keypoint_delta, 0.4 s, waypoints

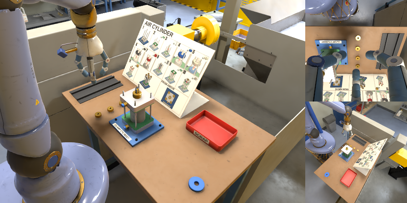R -196 439 674, 0 100 0, -18 0 98, 46, tips 0 -31 147, 27 16 146, -27 16 146. Base. Camera 646, 2 64 77, 100 -3 0

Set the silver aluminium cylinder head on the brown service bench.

R555480488500500503502501495i500500500m500500500 B500500500
